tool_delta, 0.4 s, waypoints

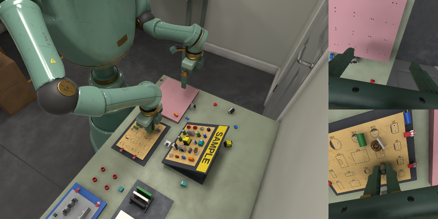R -45 752 495, 0 100 0, 52 0 85, 12. L 125 688 727, 0 100 0, 51 0 86, 110. Base. Camera 1585, 1 79 62, 100 -1 0

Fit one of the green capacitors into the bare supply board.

R500500497500500500499 L500500500
